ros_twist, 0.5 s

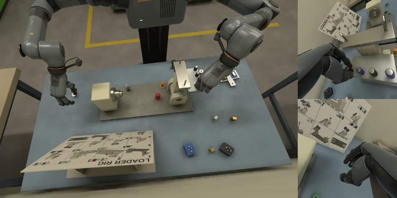R 444 -441 144, 0 0 -100, 94 -34 0, 29, tips 17 24 124, 26 69 125, 6 70 125, -13 40 66. L 492 143 201, 0 -2 -100, -58 81 -1, 2, tips 17 -33 124, 25 -58 125, 6 -45 64, -14 -43 57. Base. Camera 761 -76 752, -40 -1 -92, 10 99 -5

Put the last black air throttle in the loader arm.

right_twist: {linear: {x: 0.000, y: 0.000, z: 0.000}, angular: {x: 0.00, y: 0.00, z: 0.00}}
right_gripper: {position: 0.029}
right_thumb: {thumb_x: 0.000, thumb_y: 0.000, thumb_z: 0.000}
right_index: {index_x: 0.000, index_y: 0.000, index_z: 0.000}
right_middle: {middle_x: 0.000, middle_y: 0.000, middle_z: 0.000}
right_ring: {ring_x: 0.000, ring_y: 0.000, ring_z: 0.000}
left_twist: {linear: {x: 0.000, y: -0.001, z: -0.012}, angular: {x: 0.00, y: 0.00, z: 0.00}}
left_gripper: {position: 0.000}
left_thumb: {thumb_x: 0.000, thumb_y: 0.000, thumb_z: 0.000}
left_index: {index_x: 0.000, index_y: 0.000, index_z: 0.000}
left_middle: {middle_x: 0.000, middle_y: 0.000, middle_z: 0.000}
left_ring: {ring_x: 0.000, ring_y: 0.000, ring_z: 0.000}
cmd_vel: {linear: {x: 0.000, y: 0.000}, angular: {z: 0.000}}
